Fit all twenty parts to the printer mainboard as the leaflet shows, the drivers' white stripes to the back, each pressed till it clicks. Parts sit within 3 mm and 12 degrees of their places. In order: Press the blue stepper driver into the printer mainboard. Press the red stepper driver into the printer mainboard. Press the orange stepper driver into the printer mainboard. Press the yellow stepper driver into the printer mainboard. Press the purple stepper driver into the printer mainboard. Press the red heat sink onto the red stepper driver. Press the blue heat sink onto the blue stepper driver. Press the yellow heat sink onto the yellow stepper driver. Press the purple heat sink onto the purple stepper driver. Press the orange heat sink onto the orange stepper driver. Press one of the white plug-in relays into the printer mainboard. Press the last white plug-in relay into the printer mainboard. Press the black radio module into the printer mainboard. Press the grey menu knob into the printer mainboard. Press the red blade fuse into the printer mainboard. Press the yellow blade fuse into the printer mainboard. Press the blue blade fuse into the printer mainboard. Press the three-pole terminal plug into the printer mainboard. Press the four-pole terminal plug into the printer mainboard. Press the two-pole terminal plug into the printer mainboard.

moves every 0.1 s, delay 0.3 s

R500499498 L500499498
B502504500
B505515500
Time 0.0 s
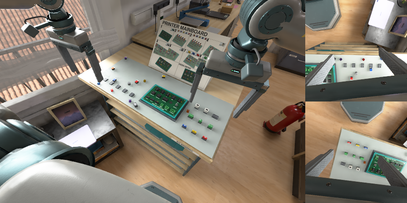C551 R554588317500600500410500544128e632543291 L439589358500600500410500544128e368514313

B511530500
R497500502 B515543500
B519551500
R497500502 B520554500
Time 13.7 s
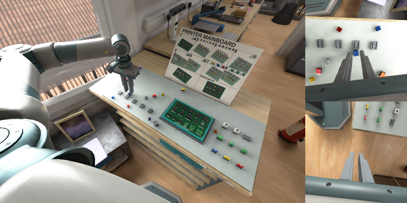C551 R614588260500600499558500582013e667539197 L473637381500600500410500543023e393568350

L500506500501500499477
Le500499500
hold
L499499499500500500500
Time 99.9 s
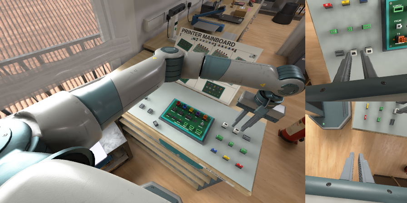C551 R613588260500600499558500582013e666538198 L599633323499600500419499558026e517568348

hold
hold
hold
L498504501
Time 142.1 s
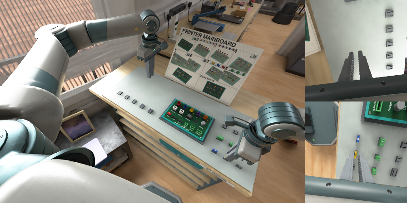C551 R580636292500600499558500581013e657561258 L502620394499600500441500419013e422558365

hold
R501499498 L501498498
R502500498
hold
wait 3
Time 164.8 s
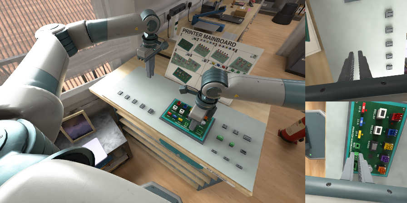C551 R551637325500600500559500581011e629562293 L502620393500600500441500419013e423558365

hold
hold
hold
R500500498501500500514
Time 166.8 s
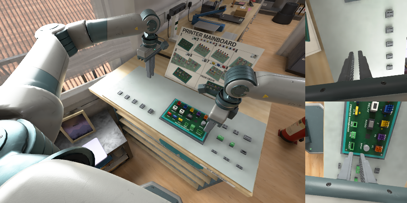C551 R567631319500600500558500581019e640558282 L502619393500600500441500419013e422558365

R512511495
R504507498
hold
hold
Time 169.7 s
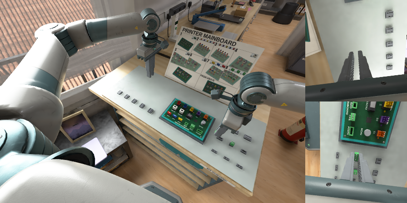C551 R573631316500600500558500582011e648558273 L502619393499600500441500419013e422558365

R486511502
hold
R499503499
hold
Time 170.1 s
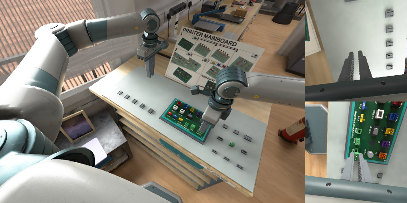C551 R559632319501600499558500582011e637558286 L502619393500600500441500419013e423558365

R500500499
hold
hold
R501501498
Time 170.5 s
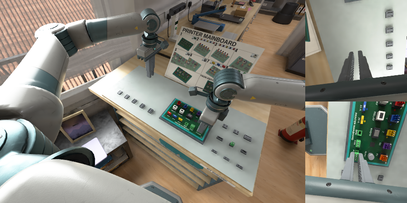C551 R558633319500600500558500582011e636559287 L502619393500600500441500419013e422558365

R501503498500501500500
R501504498
R501505499
R500506499
R500508499
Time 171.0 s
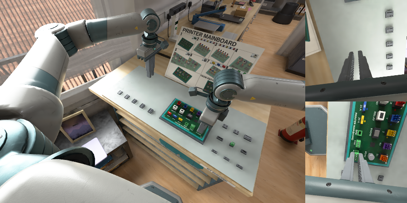C551 R558634319500600500558500582011e636559287 L502619393500600500441500419013e422558365

R500511499
R501514499
R501513498
hold
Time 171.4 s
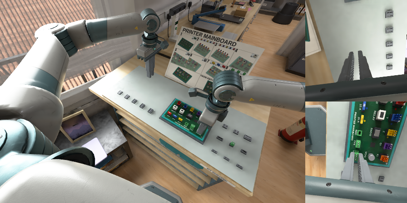C551 R558635319500600500558500581011e636560287 L502619393500600500441500419013e422558365

R501506498
R501502498
R501501498
hold
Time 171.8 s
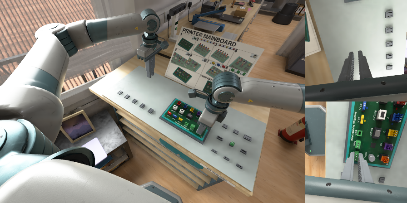C551 R558636320500600500558500581011e636561287 L502619394500600500441500419013e423558366

hold
hold
hold
hold
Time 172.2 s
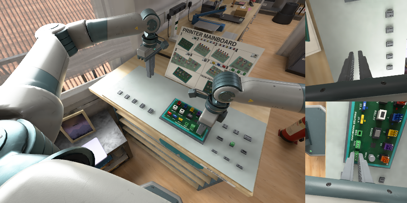C551 R558636319500600499558500581011e636561286 L502619393500600500441500419013e423558365

R500499499
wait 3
R501499499500500500514
R501499499500500500508
hold
hold
R500499498
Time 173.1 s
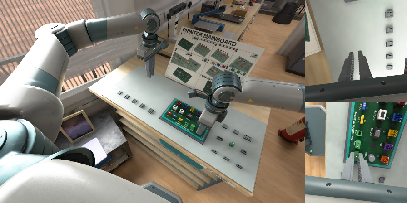C551 R558636319500600499558500581022e636561287 L502619393500600500441500419013e422558365

R500496498
R501492498
R503485497
R511482495
R524485489
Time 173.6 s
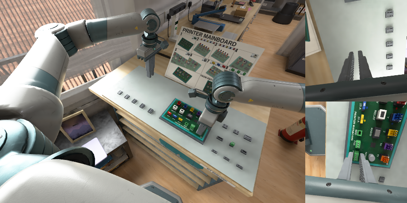C551 R558635319500600499558500581019e636561287 L502619393500600500441500419013e422558365

R539490483501499501500
R554496477
R562498474500499500500
R564502473e541498440
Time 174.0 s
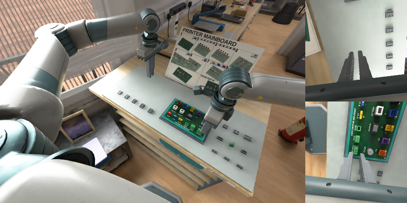C551 R563631318501600499558500581019e638558284 L502619393500600500441500419013e423558365

R557505475499499499500e534499445
R543511481e525502457
R527514487500499500500
R514513493
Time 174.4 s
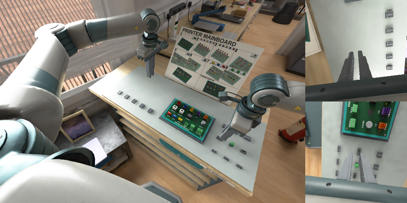C551 R579630311500600500557500582019e651557268 L502619393500600500441500419013e422558365

R506508497
hold
R500501499
hold
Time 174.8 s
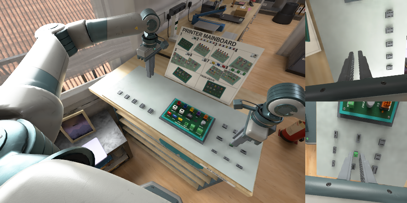C551 R590635306500600500556500583019e658558256 L502619393500600500441500419013e422558365

hold
R499504499500501500500
R499508498
R499512498
R499513498500501500500
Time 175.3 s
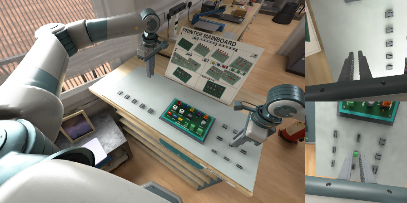C551 R591635306500600500556500583019e658559255 L502619393500600500441500419013e422558365

R499510498
R499506499500501499481
hold
hold
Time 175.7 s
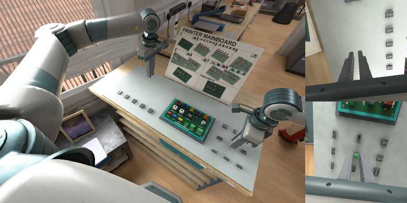C551 R590639306500600499557501582019e658561255 L502619393500600500441500419013e422558365

hold
R500499499
R500496499
R500490499
R497480501
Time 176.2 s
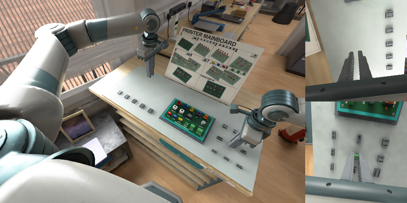C551 R590640306501600499558500582011e658562256 L502619393500600500441500419013e422558365

R490472504
R475469512
R459471520e477483544
R444479528
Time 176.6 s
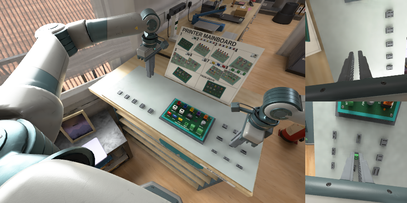C551 R590636306501600500558500581011e658561256 L502619393499600500441500419013e422558365

R434488532
R428494534500500501500
R427498534
R431500532
